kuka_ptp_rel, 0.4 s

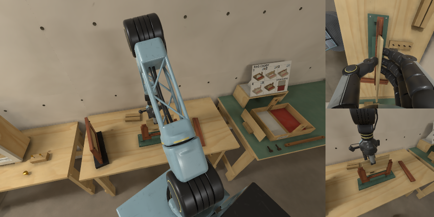R joints 12 49 -9 115 20 13 -15, 615 -209 263, 5 -6 -100, 92 -38 7, 0, tips 0 -15 176, 30 9 178, 0 9 177, -30 8 178. Torso joints 850. Camera 4 157 1179, 54 -39 -74, -59 -81 0

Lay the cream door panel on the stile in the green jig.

PTP_REL {A1 0.42, A2 1.15, A3 0.50, A4 -0.39, A5 0.07, A6 -0.83, A7 -0.11}
GRIP(0.4)
